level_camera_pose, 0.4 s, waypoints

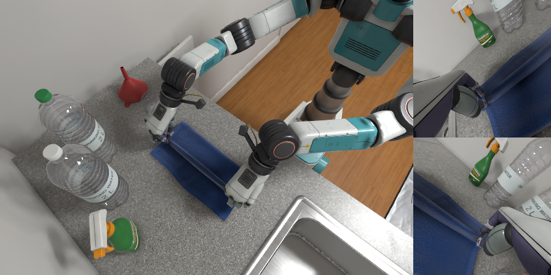R -154 663 358, 1 100 1, -69 1 -73, 1, tips 14 43 122, 20 58 122, 5 60 121, -12 56 119, -28 58 107. L 56 663 177, 0 100 0, 69 0 72, 0, tips 15 -46 120, 20 -62 122, 3 -60 122, -12 -57 119, -28 -59 108. Camera 1617, -4 88 47, 100 4 0
R462666339501600501431501427001t500500500i500500500m500500500r500500500l500500500 L514666294500600500569500572000t500500500i500500500m500500500r500500500l500500500

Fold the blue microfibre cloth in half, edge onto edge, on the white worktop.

R460669339500600500432500427000t506533480i500479492m499496498 L513669293500600500568500573000t505471481i500517494m501508497
